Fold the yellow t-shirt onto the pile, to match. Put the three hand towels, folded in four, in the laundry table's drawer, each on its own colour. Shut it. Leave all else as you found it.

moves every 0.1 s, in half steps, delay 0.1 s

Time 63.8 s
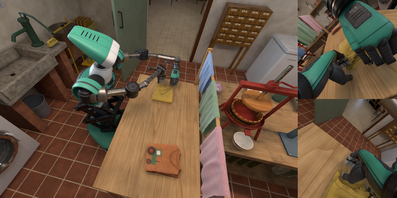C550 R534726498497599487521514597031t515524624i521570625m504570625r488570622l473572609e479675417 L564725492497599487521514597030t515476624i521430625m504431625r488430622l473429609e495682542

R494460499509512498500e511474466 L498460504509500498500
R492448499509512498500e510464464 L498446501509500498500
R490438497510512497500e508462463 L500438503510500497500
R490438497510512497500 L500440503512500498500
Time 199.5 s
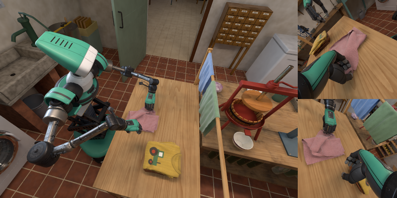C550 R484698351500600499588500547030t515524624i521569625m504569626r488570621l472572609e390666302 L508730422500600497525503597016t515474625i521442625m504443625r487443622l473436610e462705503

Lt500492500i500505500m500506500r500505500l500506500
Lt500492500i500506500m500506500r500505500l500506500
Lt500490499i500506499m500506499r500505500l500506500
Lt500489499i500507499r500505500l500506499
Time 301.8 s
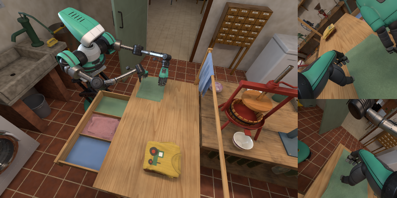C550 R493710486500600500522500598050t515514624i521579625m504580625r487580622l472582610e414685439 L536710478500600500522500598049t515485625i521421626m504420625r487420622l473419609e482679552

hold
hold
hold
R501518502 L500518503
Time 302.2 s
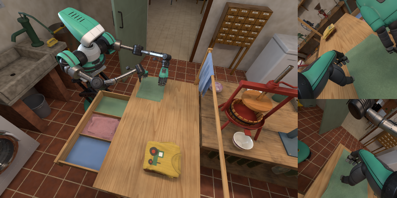C550 R492710486500600500521500598050t515514624i521579625m504580625r487580622l472582610e414685439 L536710478500600500522500598049t515485625i521421626m504420625r487420622l473419609e482679552

R504538502502500499500 L498538504
R507554502 L498554507497500500500
R507558502e496518501 L501558507
R505556503502500499500e496510498 L501556507497498500500
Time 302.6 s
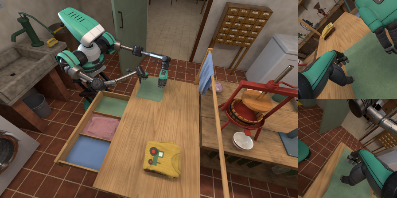C550 R493717486500600501522499598050t515514624i521579625m504580625r487580622l472582610e414688440 L536717479500600500522500598049t515485625i521421626m504420625r487420622l473419609e481682554

R502550503e496510498 L499548506
R501538502 L498534504
R500528500 L498528501
R500518500 L500520500
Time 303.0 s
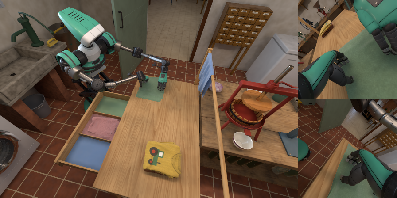C550 R494727487501600502522498598050t515514624i521579625m504580625r487580622l472582610e413690440 L536727480500600498521502598049t515485625i521421626m504420625r487420622l473419609e480687556

R500512500 L500514500
R500506500
hold
L500504500498500501500t500501500
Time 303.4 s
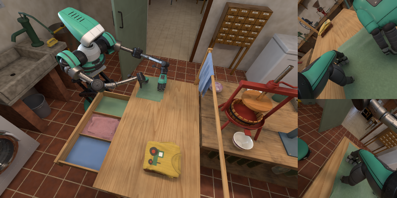C550 R494730487501600502521498598050t515514624i521579625m504580625r487580622l472582610e413691440 L536730480500600498521502598049t515485625i521421626m504420625r487420622l473419609e480688556

hold
hold
Rt500503500i500497500m500498500r500497500l500499500 Lt500496500i500503500m500503500r501503500l500502500
Rt500505500i500495500m500496500r500495500l500497500 Lt500495500i500505500m500505500r501505500l500504500
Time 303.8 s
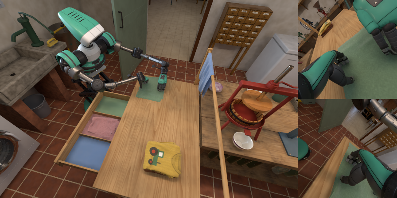C550 R494730487501600501521498598050t515514624i521579625m504580625r487580622l472582610e413691440 L536730480500600498521502598050t515485625i521421626m504420625r487420622l473419609e480688556

Rr500495500 Li500505500m500505500r500505500
Rt500505500i500495500m500496500r500494500l500497500 Lt500495500i500506500m500505500r500505500l500504500
Ri500495500m500496500r500494500l500497500 L500504500t500495500i500506500m500505500r500505500l500504500
Rt500504500i500495500m500496500r500494500l500497500 Li500506500m500505500r500505500l500504500
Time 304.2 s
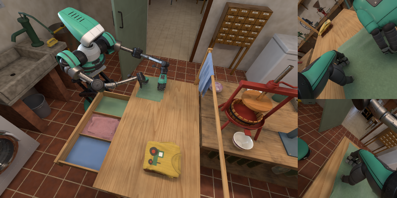C550 R494730486501600501521499598042t515517624i521573625m504575625r487573622l472578610e413691440 L536730480500600498521502598041t515483625i521427626m504427625r488426622l473423609e480688556

Rt500504500i500495500m500496500r500494500l500497500 Lt500494500i500506500m500505500r500505500l500504500
Rt500505500i500495500m500496500r500494500l500496500 Lt500494500i500506500m500505500r500505500l500504500
Ri500495500m500496500r500494500 Lt501494500i500506500m500505500r500505500l500505500
Rt501505500i500495500m500496500r500494500l500496500 Lt501493500i500506500m500505500r500505500l500505500
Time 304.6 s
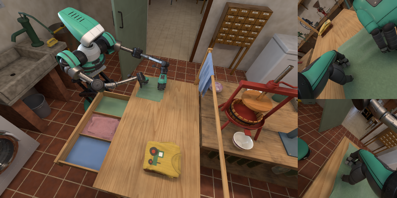C550 R494730486501600501521499598034t514519624i521567625m504570625r487566622l472574610e413691440 L536730480500600498521502598030t514479625i521435626m504433625r488433622l472429609e480688556

Rt501505500i500495500m500496500r500494500l500495500 Lt501492500i500506500m500505500r500505500l500505500
Rt501506500i500495500m500496501r500494499l500495500 Lt501492500i500507500m500505500r500505500l500505500
Rt500506500i500494500m500496501r500494499l501494500 Lt500492499i500507499m500505500r500505500l500505500
Rt500507500i500494500m500495500r500494500l501494500 Lt500491499i500508499m500506500r500505500l500506500
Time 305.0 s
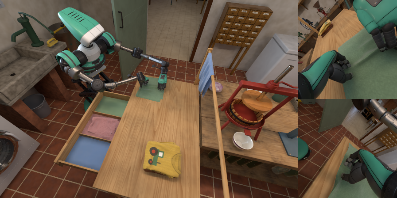C550 R494730486501600501521498598027t515522625i521563626m504565625r487559622l472569610e413691440 L536730480500600498521502598019t515474625i521441626m504438626r488438622l472434609e480688556

Rt500507500i500493500m500494500r500495500l500494500 Lt500491499i500508499m500506500r500505500l500506500
Rt500508500i500493500m500494500r500495500l500494500 Lm500506500r500505500l500506500
Rt500508500i500493500m500495500r500494500l500494500 Lt500493500i500506499m500506500r500506500l500506500
Rt501508499i500492498m500494499r500495500l500494500 Lt500493500i500505499m500506500r500506500l500506500
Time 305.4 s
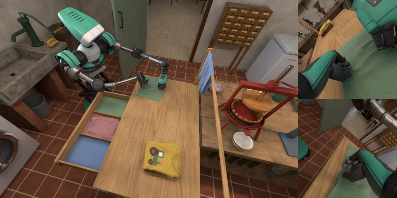C550 R494730486501600501521498598014t514528625i521555626m504558626r487552622l472561610e413691440 L536730480500600498521502598004t515467625i521449626m504446626r488445622l472442610e480688556

Rt501509499i500492498m500494500r500496500l500494500 Lt500492500m500506500r500506500l501506500
Rt501509499m500495500l500494499 Lt500491499m500505499r500505500l501506500
Rm500494500l500494499 Lt500492498i500502499m500503499
Rt500508499m500494499l500495500 Lt501488496i499505498m501504498
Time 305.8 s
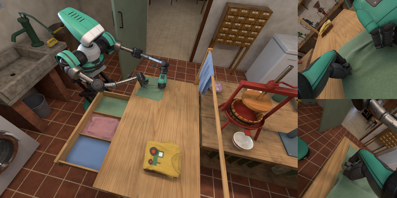C550 R494730487501600502521498598001t515534625i521548625m504553626r487547622l472553609e413691440 L536730480500600498521502598000t515463626i521452625m503450627r488452622l473450610e480688556

Rt500505499m500498499 Lt501484494i499507497m501505497
Rt501510497i500496498m501497498 Lt501485495i499506498
Rt501514496i499494498m501496498
hold
Rt501512496
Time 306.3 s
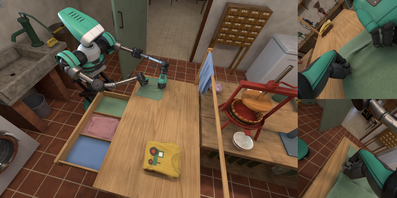C550 R494730487501600502521498598000t515538625i521546624m504551626r487547622l472549610e413691440 L536730480500600497521502598000t515461625i521453624m504450626r488453622l473451610e480688556

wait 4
Rt503514496i500494498 Lt501484494i499507497m501506497
Rt503518494i499492497m500494497 Lt502480493i498509496m501507497
Rt503518493i499491496 Lt502479492
R500504500t503518493m500493497
R500498500 L500498500i500510496
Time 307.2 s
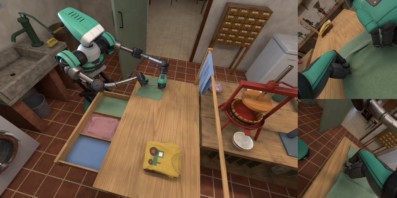C550 R494730487501600502521498598000t512540624i521545624m504551626r487547622l472549610e412691440 L536730480500600497521503598000t515461625i520453625m504450626r488453622l473451610e480688556

R499488498 L502490499i500510496
R498480497 L502478499
R496472498 L500470497
R496468498 L499466496
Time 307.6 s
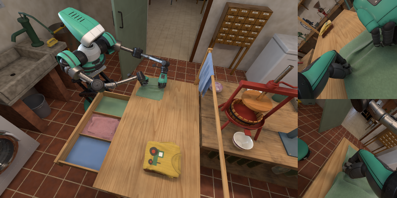C550 R494727486501600502522498598000t512542623i522545624m503549626r487547622l472549610e412691439 L536727480500600498521502598000t515460625i522453624m504450627r488453622l473451610e480688556

R498468497 L499468496
R498470497 L500470497
R496472498 L500474497
R497476500t504508497i498499499m501499498r500504500l501503500 L500478497
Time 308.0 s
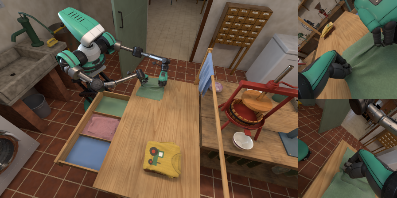C550 R494721486501600502522498598000t512543623i522546624m503549626r487547622l472549610e413689438 L536721479500600498521502598000t515460625i522453624m504450627r488453622l473451610e481685555

R499482498 L500482497
R500490500t504510497i499497498m501498498l500503500
Rt504514495i499492497m500496498 L500496500
hold
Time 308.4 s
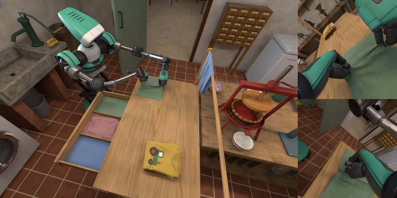C550 R493718485501600502522498598000t512543623i521549625m504550625r487551622l473552609e413687438 L536718479500600498521502598000t515460625i522453624m504450627r488453622l473451610e481683554

hold
hold
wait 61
L501506507502500499500
L501512514
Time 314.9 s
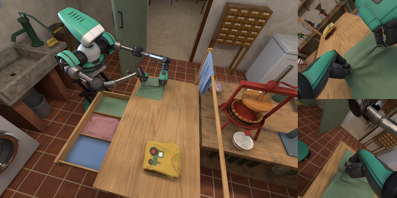C550 R493718485501600502522498598000t512544623i521549625m503551625r487551622l472553610e413687438 L536718479500600498521502598000t515460625i522453624m504450627r488453622l473451610e481683554

L502520519503500500500
L503520520
L503522520
L504524517502500499500
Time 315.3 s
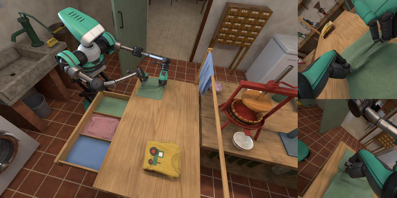C550 R493718485501600502522498598000t512544623i521549625m503551625r487551622l472553610e413687438 L537721482500600499521501598000t515460625i522453624m504450627r488453622l473451610e481685556

L500526513
L499526508
L499524506
L501520504
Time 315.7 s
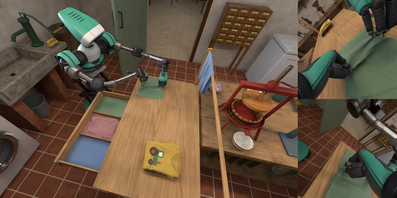C550 R493718485501600502522498598000t512544623i521549625m503551625r487551622l472553610e413687438 L537727485500600500521500598000t515460625i522453624m504450627r488453622l473451610e480687558

L500514503
R500500500
hold
hold
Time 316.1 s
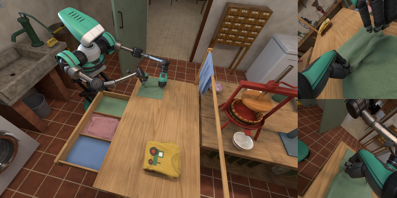C550 R493718485501600502522498598000t512544623i521549625m503551625r487551622l472553610e413687438 L537729485500600500521500598000t515460625i522453624m504450627r488453622l473451610e480688559

L502502512498500501500t502481492i498508496l499500500
L505502519496500501500t501495499i500494502m500493501r498487503l496488502
L506502523t500525503i502468505m499468503r497466504l495468502
L506502523t500542501i502452502m500456500r499452500l499454496
